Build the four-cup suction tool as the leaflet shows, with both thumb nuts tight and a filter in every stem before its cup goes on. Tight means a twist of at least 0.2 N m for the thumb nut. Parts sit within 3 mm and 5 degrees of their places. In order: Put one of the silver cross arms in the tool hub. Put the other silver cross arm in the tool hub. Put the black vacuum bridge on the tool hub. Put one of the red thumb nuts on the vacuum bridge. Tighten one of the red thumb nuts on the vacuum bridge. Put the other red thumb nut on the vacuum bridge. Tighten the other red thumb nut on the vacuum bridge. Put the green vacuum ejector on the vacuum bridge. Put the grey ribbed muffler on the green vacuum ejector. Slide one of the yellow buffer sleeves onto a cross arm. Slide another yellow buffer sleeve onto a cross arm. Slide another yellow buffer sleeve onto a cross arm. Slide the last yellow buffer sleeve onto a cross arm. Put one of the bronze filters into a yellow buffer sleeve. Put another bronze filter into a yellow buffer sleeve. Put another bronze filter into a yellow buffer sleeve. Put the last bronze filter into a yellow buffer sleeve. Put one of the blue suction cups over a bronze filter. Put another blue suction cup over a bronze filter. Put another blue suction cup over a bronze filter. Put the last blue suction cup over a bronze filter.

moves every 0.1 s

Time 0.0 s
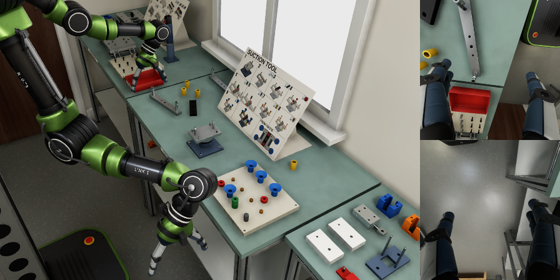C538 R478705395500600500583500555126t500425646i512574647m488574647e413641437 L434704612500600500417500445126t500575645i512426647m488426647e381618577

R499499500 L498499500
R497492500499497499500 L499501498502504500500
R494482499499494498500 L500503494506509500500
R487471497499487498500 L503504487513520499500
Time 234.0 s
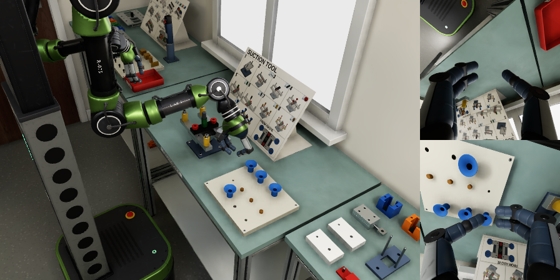C538 R522705491504600496427505568016t500483629i512516630m488516630e423658486 L426689601525596510517486598042t500530645i512471646m488471646e324647581

R521543449499514499500
R514546465499511499500
R509542480499508499500
R504530491
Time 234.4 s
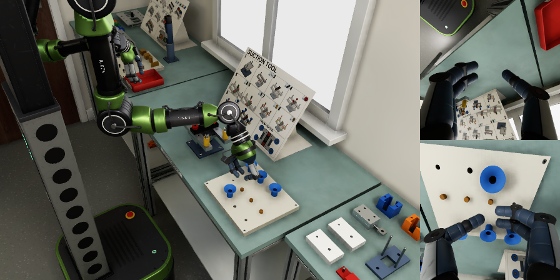C538 R527718477503600495436506577016t500483629i512516630m488516630e428659488 L426689601524596510517486598042t500530645i512471646m488471646e324647581

R501516497
hold
hold
hold
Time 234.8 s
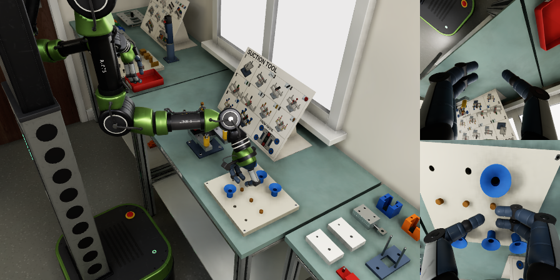C538 R528722476504600494438507578016t500483629i512516630m488516630e429659488 L426689601524596510517486598042t500530645i512471646m488471646e324647581

hold
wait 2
R500510499
R500519498
R500527498500501499500
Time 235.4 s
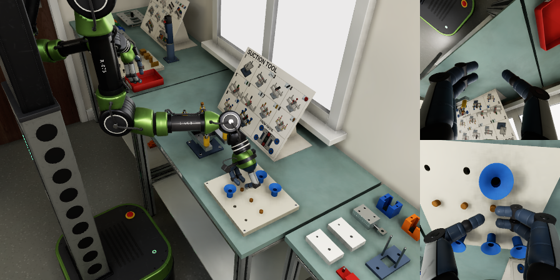C538 R528726476504600494438507578016t500483629i512516630m488516630e430659488 L426689601525596510517486598042t500530645i512471646m488471646e324647581

R499527499
R499520499
hold
hold
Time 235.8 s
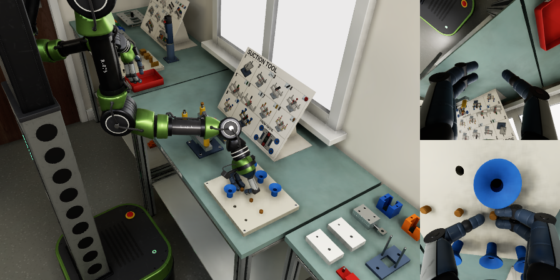C538 R528731476505600494438507578015t500483629i512516630m488515630e431659488 L426689601525596510517486598042t500530645i512471646m488471646e324647581

hold
Rt500500501m500501502
Ri500501502
hold
R497503498
Ri500501502
Rt500499501m500502502
R497503498
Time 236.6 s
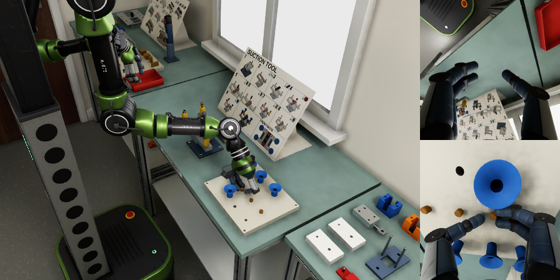C538 R528731476505600494438507578015t500483630i512515630m488515630e430659488 L426689601525596510517486598042t500530645i512471646m488471646e324647581

Ri500502502
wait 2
Rt500505500i500496501m500496501
R497502499
Rt500505500i500495500m500495500
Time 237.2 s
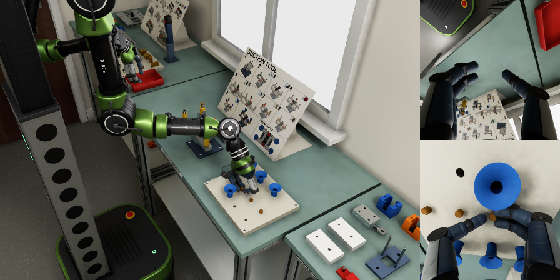C538 R528731476505600494438507578008t500487630i512512631m488512631e430659488 L426689601525596510517486598042t500530645i512471646m488471646e324647581

R498501499t500505500i500495500m500495500
Rt500505500i500495500m500495500
Rt500505500i500495500m500501500
Rt500501500i500495500m500501500
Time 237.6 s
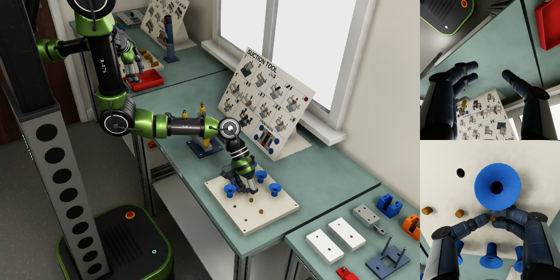C538 R528731476505600494438507578001t500491630i512508631m488511631e430659488 L426689601525596510517486598042t500530645i512471646m488471646e324647581

Rt500501499i500499499m500498499
Rt500503497i500499498m500495498
Ri500499498
Rt500504498
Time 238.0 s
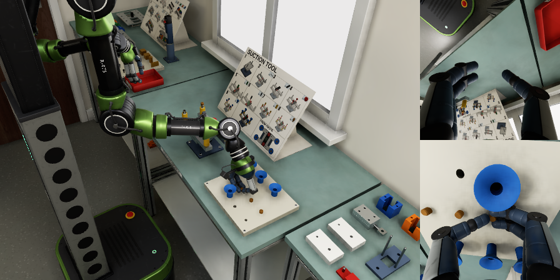C538 R527731476505600494438507578000t500491628i512507630m488509630e430659488 L426689601525596510517486598042t500530645i512471646m488471646e324647581

Ri500498499
R500499500
R500493500
R500485500
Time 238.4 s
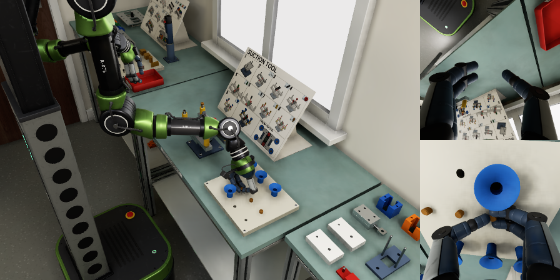C538 R527731476504600494438507578000t500492629i512507630m488509630e430659488 L426689601524596510517486598042t500530645i512471646m488471646e324647581

R499471501500499500500
R499457501500498500500
R500443501500495500500
R500434499500493500500
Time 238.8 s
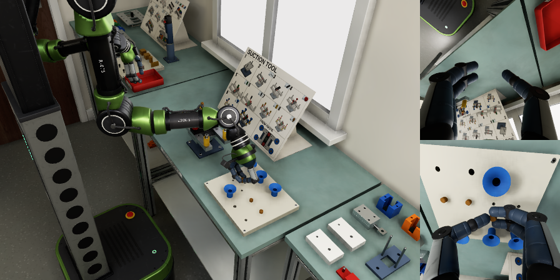C538 R528717476505600494436508577000t500492629i512507630m488509630e428659488 L426689601524596510517486598042t500530645i512471646m488471646e324647581

R500428499500491500500
R499426499500490500500
R499426501500489500500
R496428504500488501500
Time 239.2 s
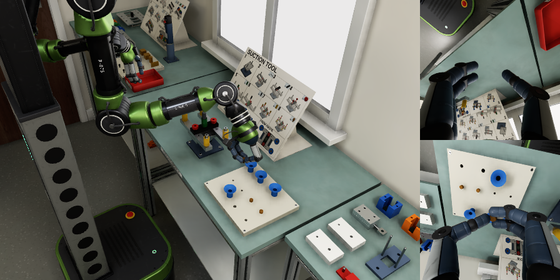C538 R528694476506600495428508569000t500492629i512507630m488509630e427659488 L426689601524596510517486598042t500530645i512471646m488471646e324647581

R489435516500487501500
R479446529500487501500
R468466543500486500500
R460485553500486500500
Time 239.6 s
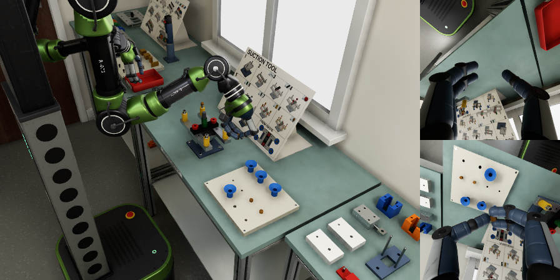C538 R522678485506600495419508558000t500492629i512507630m488509630e427659487 L426689601524596510517486598042t500530645i512471646m488471646e324647581

R457500558501486500500
R457508561501486500500
R459513561501486500500
R460517561501485500500
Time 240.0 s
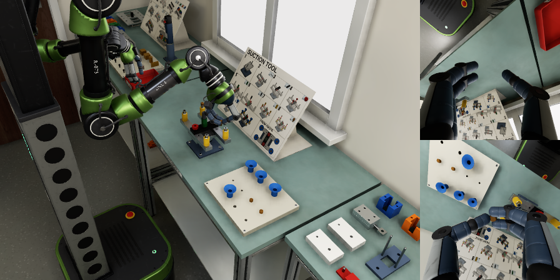C538 R509680505507600496411508545000t500492629i512507630m488509630e417658482 L426689601525596510517486598042t500530645i512471646m488471646e324647581

R459518561501486500500
R458518561501486500500
R457517561501487500500
R458517560501487500500
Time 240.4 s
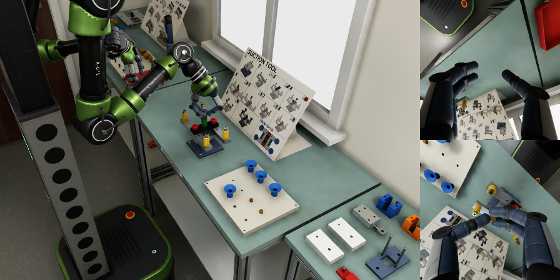C538 R496685525508600497405509530000t500492629i512507630m488510630e416657475 L426689601524596510517486598042t500530645i512471646m488471646e324647581

R458516561501487500500
R459516561500488501500
R457516561500489501500
R457517559500490501500
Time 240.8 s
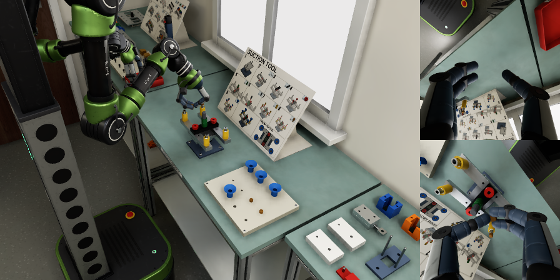C538 R484690544509600498402509518000t500492629i512507630m488510630e422657474 L426689601524596510517486598042t500530645i512471646m488471646e324647581

R464521546501492500500
R475524532501494500500
R486520517
hold
